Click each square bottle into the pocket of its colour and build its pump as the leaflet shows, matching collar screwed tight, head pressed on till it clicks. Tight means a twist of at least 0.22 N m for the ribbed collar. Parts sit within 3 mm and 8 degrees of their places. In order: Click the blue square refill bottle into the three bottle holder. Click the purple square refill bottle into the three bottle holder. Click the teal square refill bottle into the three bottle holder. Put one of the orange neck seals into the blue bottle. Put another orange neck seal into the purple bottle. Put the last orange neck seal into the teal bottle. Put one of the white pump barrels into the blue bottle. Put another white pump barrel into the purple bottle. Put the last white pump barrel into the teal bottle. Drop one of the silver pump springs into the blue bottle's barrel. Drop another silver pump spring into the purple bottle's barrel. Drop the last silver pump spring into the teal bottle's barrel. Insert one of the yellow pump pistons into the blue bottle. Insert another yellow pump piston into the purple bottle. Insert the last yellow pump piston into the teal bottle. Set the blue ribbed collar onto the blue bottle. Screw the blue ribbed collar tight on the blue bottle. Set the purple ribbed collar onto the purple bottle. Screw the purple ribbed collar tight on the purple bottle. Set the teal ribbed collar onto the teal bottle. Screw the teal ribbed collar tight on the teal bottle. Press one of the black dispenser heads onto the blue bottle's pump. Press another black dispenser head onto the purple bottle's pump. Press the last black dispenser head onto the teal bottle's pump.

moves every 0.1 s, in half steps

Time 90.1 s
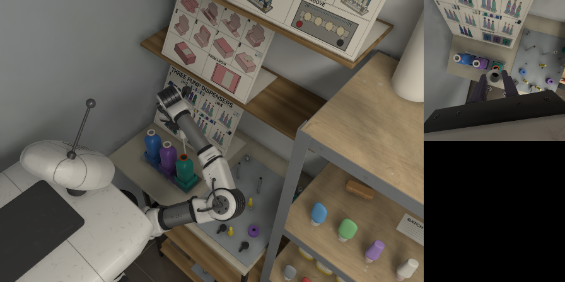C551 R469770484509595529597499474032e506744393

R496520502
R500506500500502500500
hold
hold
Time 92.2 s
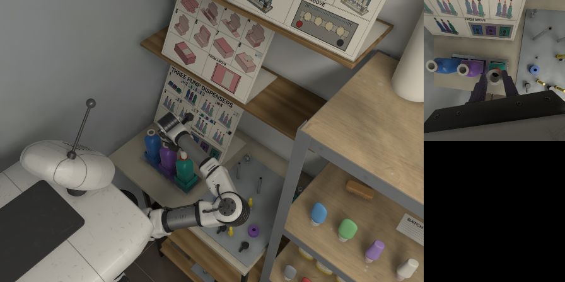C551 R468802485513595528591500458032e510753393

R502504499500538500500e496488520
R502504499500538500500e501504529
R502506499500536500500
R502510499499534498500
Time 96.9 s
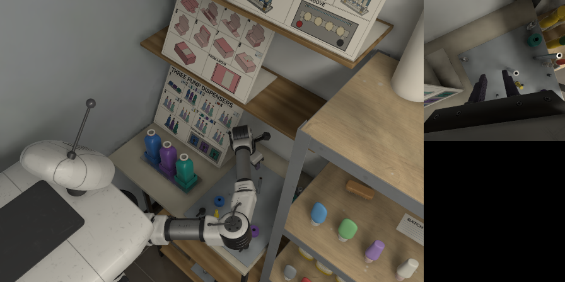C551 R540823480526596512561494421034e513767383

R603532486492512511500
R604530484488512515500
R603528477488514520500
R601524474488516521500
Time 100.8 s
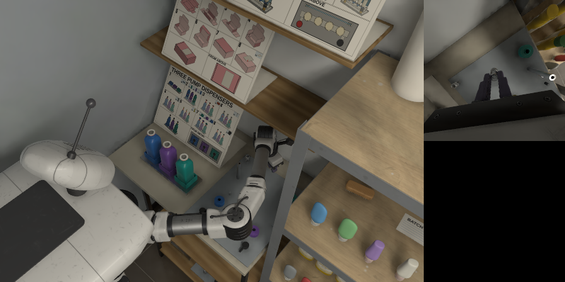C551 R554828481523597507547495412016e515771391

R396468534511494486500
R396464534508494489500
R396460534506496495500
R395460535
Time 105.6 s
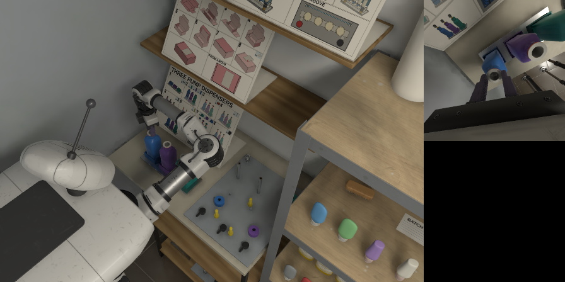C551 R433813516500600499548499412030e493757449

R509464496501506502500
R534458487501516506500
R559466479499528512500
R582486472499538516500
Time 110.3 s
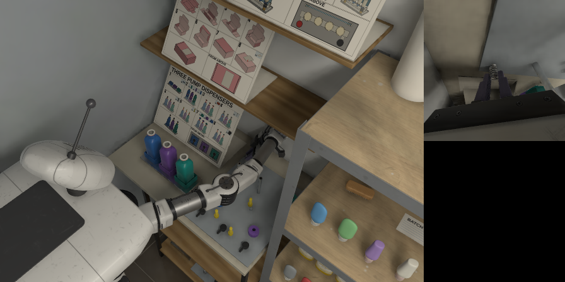C551 R534848511451587510480500402017e507792434

hold
hold
R499480498
R494456496501502502500
R477434485502508504500
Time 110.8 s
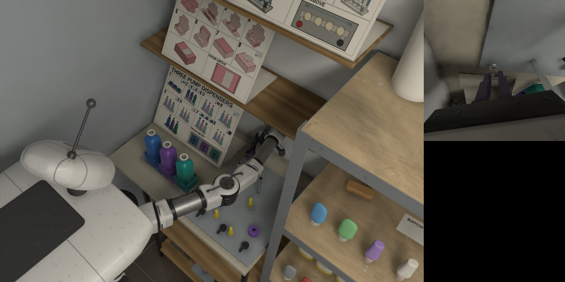C551 R534844510451587510480500402017e508790432

R457424472503516505500
R439424463505522506500
R425430462505524506500
R414440467506524508500e516490394
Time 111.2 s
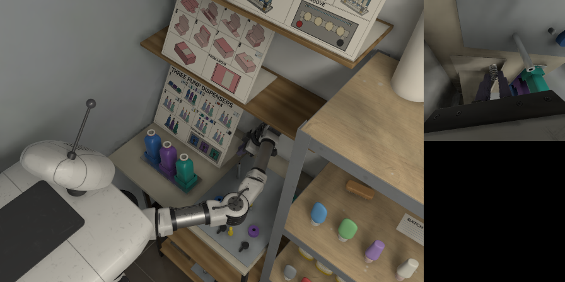C551 R522829504451585520466502406017e515788409

R408446472504524509500
R403452481504522509500
R400454488505520506500
R398454493504514504500
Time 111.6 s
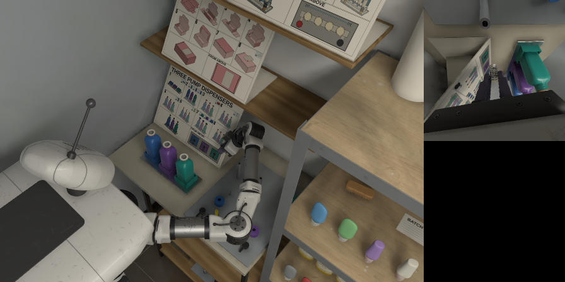C551 R504820499451582530453504412017e516785393

R399452495502510504500
R399454499501502502500
R401454503499492498500
R401452503496484497500
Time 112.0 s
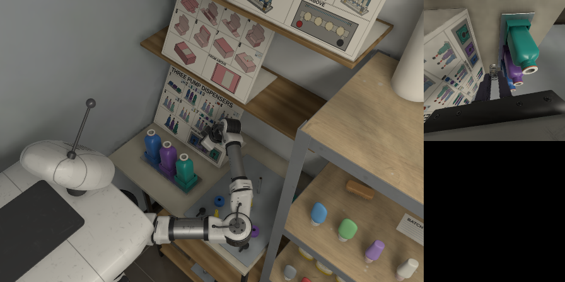C551 R481809499452581533449505414017e515780391

R402452505494478496500
R402454505493472495500
R402462505492468493500
R411482505494468492500
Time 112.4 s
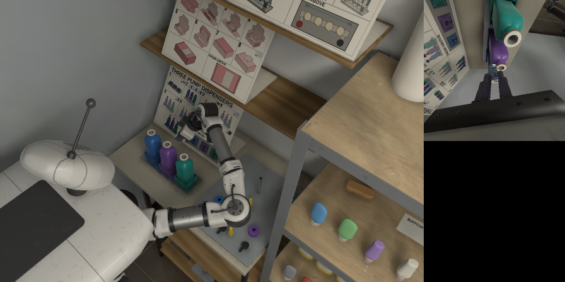C551 R463801499450584521464502407017e514771404

R426504504495472494500
R454520503496482497500
R481528503
R496520500
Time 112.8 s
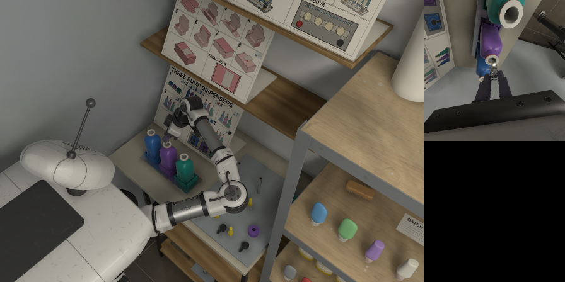C551 R449803500451587510480500402017e513770413

hold
R500500500
hold
hold
R502504499
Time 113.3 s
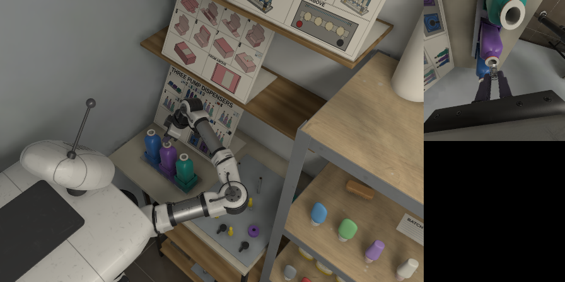C551 R449804500451587510480500402017e513771413

R503508501
R503512501
R500516500
R500524500
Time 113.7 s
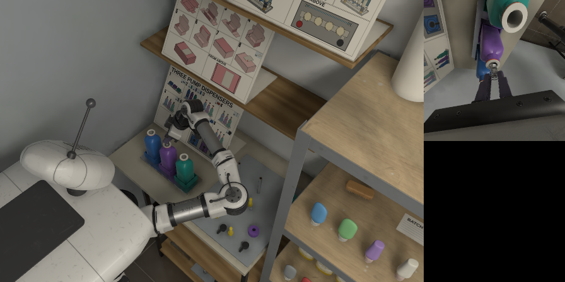C551 R449806500451587510480500402017e513772412

R500528500
R500524500
R500516500
R500508500
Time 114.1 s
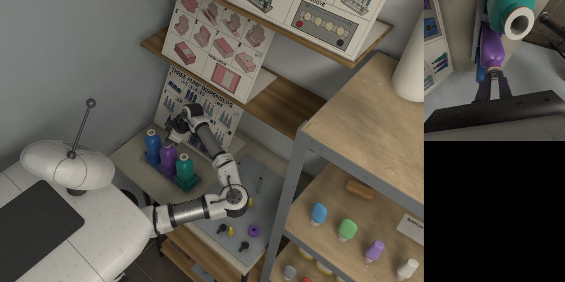C551 R449811500451586510480500402017e514775412

hold
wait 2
R500500500500500500514
hold
hold
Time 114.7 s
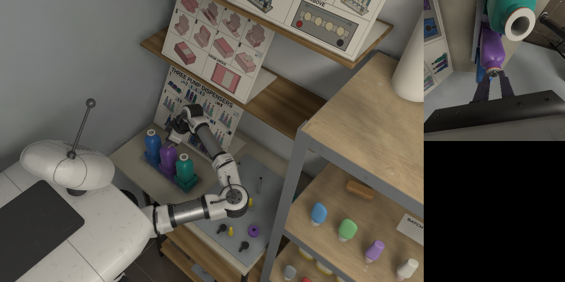C551 R449811500451587510480500402029e514775412

hold
hold
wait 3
R504480498e497480499
R511462495499498498500e497470495
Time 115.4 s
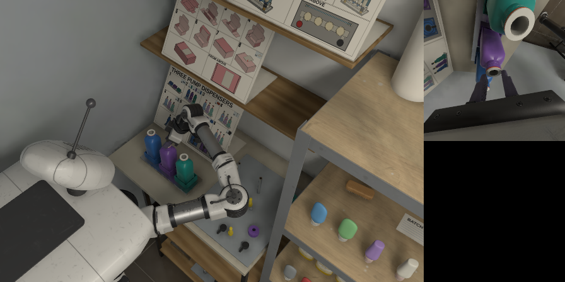C551 R450810500451587510480500402031e514774412

R535458480498496492500e499468480
R560466463497494486500e502474463
R584484449497492481500e503482449
R595502443496490479503e503486440
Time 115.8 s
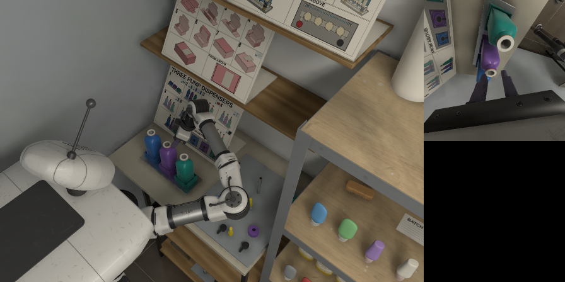C551 R461803493459591507484500401031e514768405

R599516439495490478500
R599524439495490478500
R600528441497492477500
R598528442497492477500
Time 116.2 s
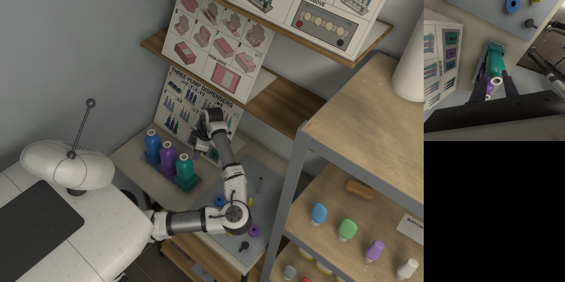C551 R482807481473596503491500400034e514767391

R598530442497490477500
R598530442497490477500
R598530442497490477500
R596530443498492479500
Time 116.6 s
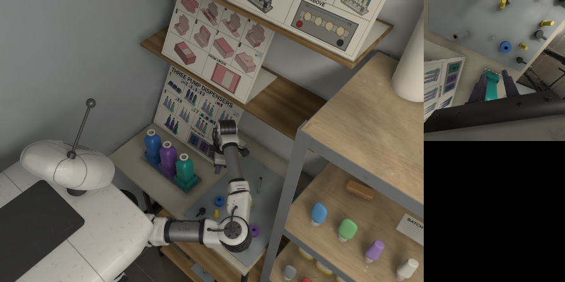C551 R503814468489599500498500400034e513768379

R597532444500492478500
R597532444499492476500
R597532444499490476500
R597532444500490478500
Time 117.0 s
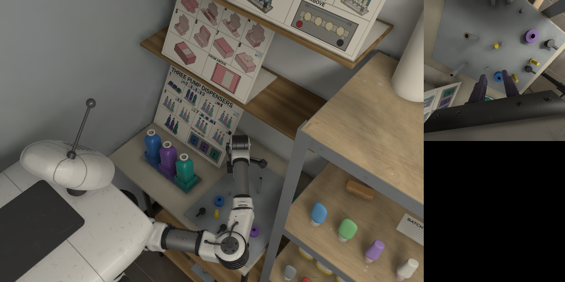C551 R524820457505600500505500400034e510770367

R597536444501492479500
R596538447503492479500
R594542451503492479500
R591546454501492479500
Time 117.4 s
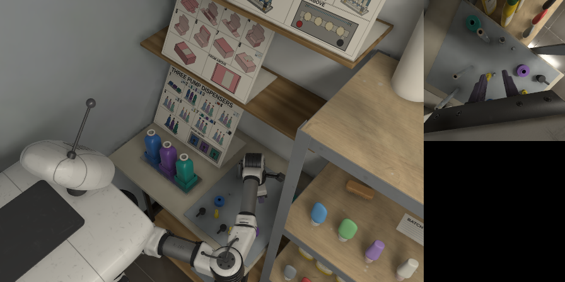C551 R544828445520598502511500401034e507774358

R586556461502494481500
R575564471502494486500
R552556483
R529542495502500495500
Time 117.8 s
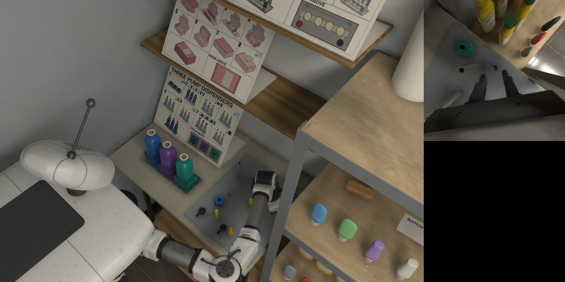C551 R559841439529596503515499401034e505781354

R510522502501500497500
R503508501
hold
hold
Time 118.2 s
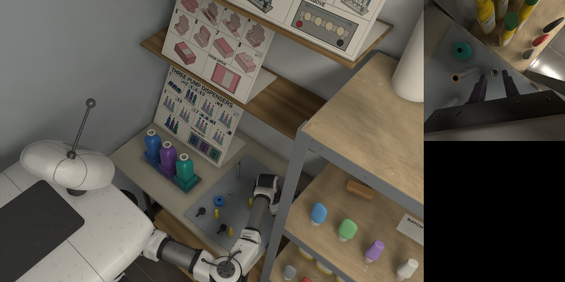C551 R561843439530595504515499401034e506782354

R503512501
R508526503502500499500
R510528502
R507520501
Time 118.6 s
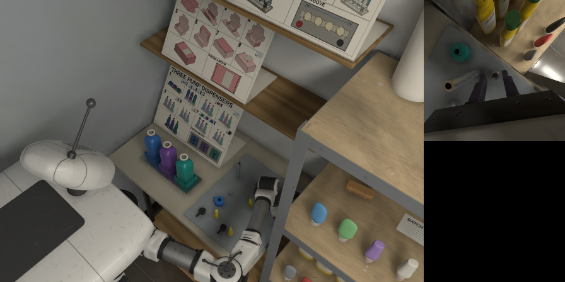C551 R562848439530595505515500401034e506784355

R503510501
R500504500
hold
R500500500500500500466
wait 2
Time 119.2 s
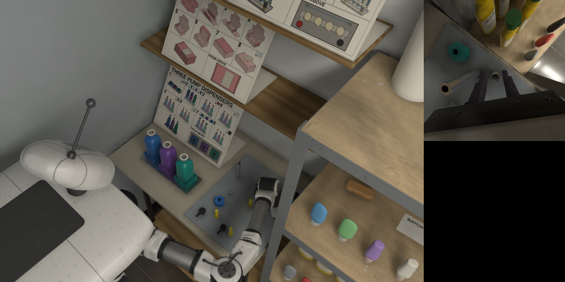C551 R563849439530595505515500401034e506785355

hold
hold
hold
hold
hold
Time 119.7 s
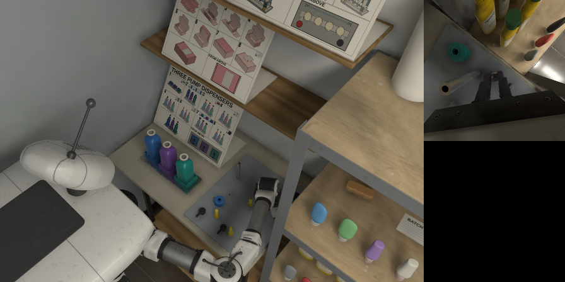C551 R563849439530595505515500401016e506785355

R497478499
R490454503
R470434511
R448424522
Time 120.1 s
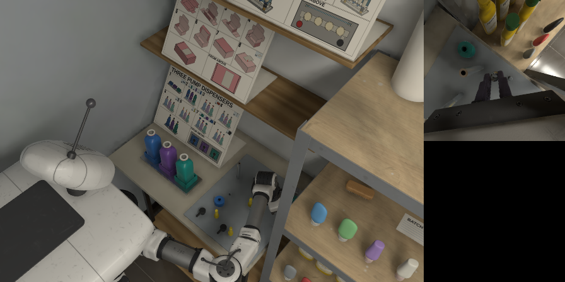C551 R558838441530595505515500401016e506780355

R430426531e499464503
R420434538
R413442541
R410448543
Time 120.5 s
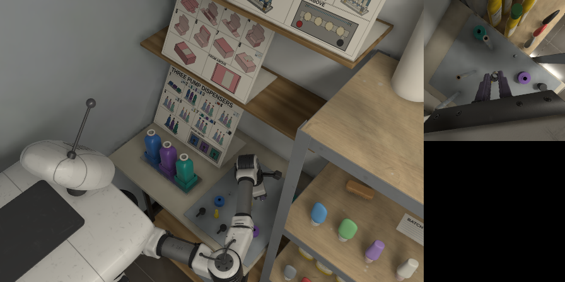C551 R541825448531595505515500401016e506772356

R409450546
R409454546
R409456546
R407456547
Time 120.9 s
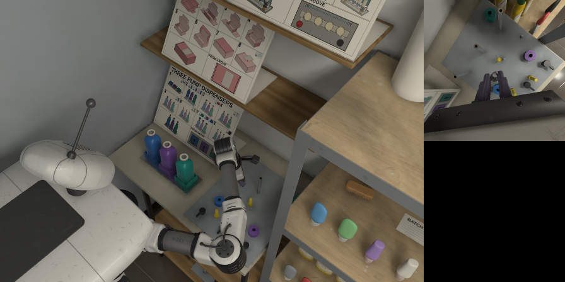C551 R522815458530595504515500401016e507764363

R407456547501498502500e512472555
R407458547
R407460547
R405460548
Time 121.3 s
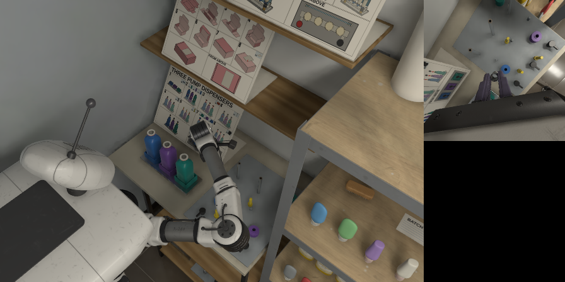C551 R502806467530595505516500401016e509757376

R405462548
R405464548
R405470548
R405478548
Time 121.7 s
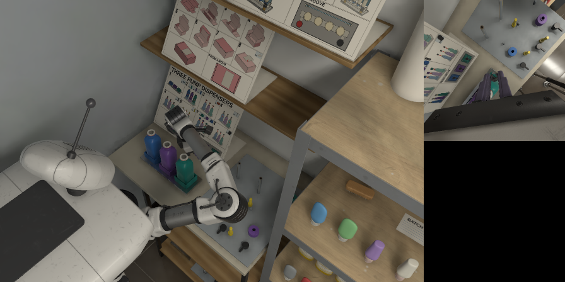C551 R482799477530595505516500401016e509748393

R412496544
R425514538500500500500
R454530523
R479532511
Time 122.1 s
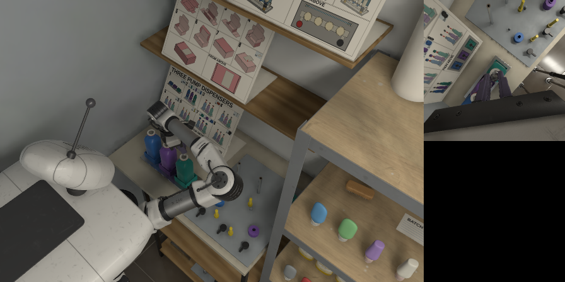C551 R469801484531595504515500401016e506744409

R495522503
R500508500500502500500
hold
R500500500500500500500
hold
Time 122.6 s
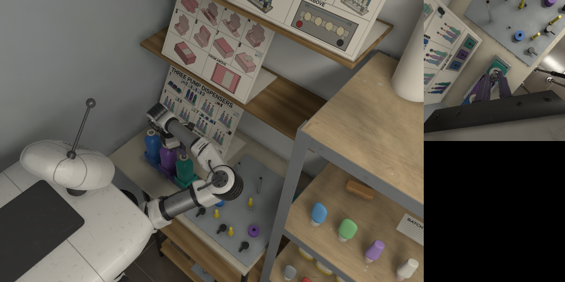C551 R469804484531595504515500401016e506745410

R500504500
R503508501
R503512501
R500514500
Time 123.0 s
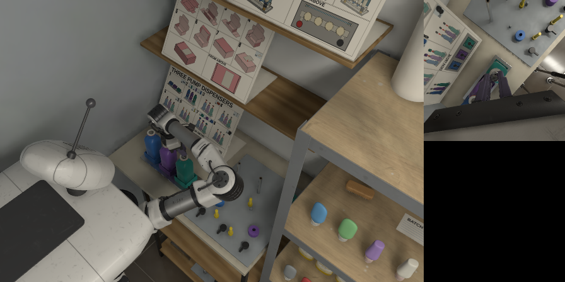C551 R469806484531595504515500401016e506746410

R499522498
R500528500
R500526500
R500518500
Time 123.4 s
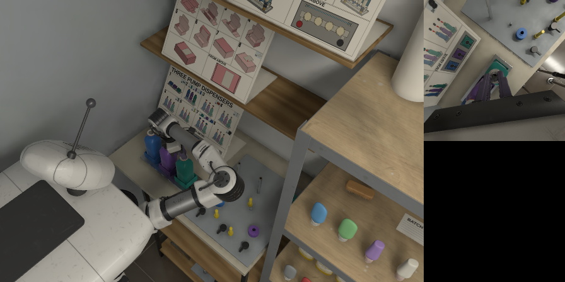C551 R469811484531595504515500401016e507748411

hold
R500502500
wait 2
R500500500500500500515
R500500500500500500513
hold
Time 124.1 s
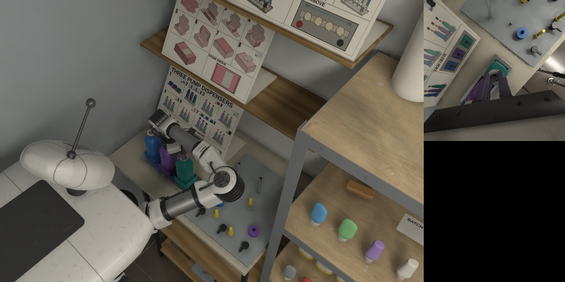C551 R469812484531595504515500401018e507748411

hold
hold
hold
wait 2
R502484499
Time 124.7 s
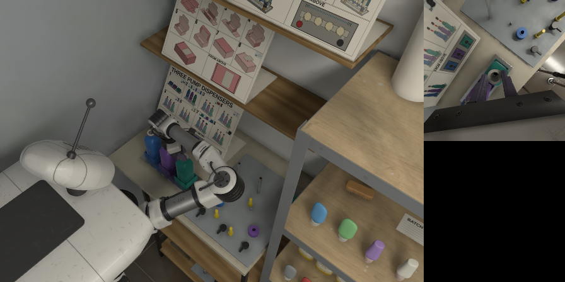C551 R469811484530595504515500401029e507748411

R505468493499498503500
R520468472499500507500
R537480453498500510500
R549504433497500513500
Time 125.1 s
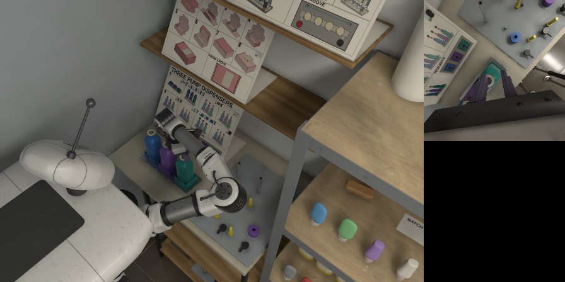C551 R474806477525597504516500401029e508748402

R555526423496500515500
R556540420497500517500
R555548423497500517500
R554554424496502515500
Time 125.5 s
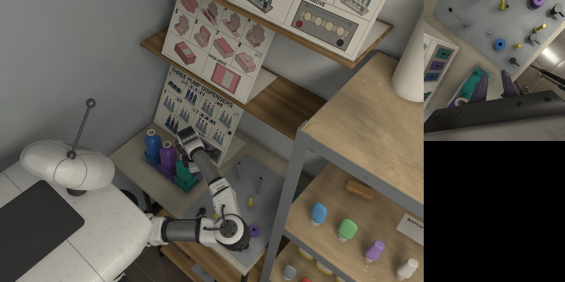C551 R486815461513599502515500401029e511760378

R553556427496502515500
R550562430497500513500
R547568434497500513500
R542574441496500511500
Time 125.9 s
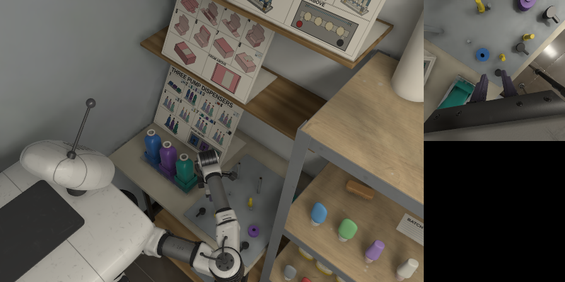C551 R496828446503600500515500401029e507773358

R535574453498500510500
R521562471
R509544487
R501522497e499516498
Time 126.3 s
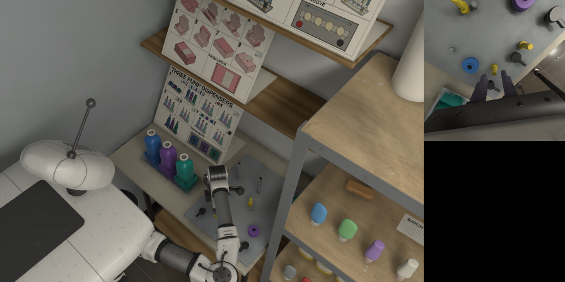C551 R500840441499600500515500401029e503781350

hold
R500500500
hold
R500502500
R500514500
